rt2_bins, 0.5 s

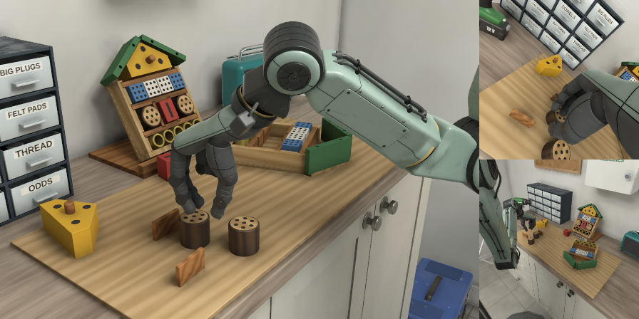R 413 337 107, 1 0 -100, 99 15 1, 23, tips 19 35 149, 31 77 150, 8 77 150, -13 48 80. Base. Camera -59 805 469, 60 -69 -40, -76 -65 0

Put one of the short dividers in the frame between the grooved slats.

0 119 156 101 128 129 125 205 128 128 128 128 128 128 128 128 128 128 128 128 128 128 128
